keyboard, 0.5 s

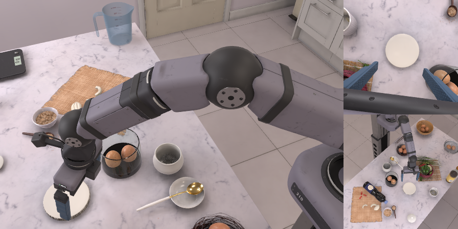R -230 726 415, -20 98 7, 33 0 94, 128. Camera 809, 0 73 68, 100 0 0

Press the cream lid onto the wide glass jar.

> a10 f29 i1 e4 j3
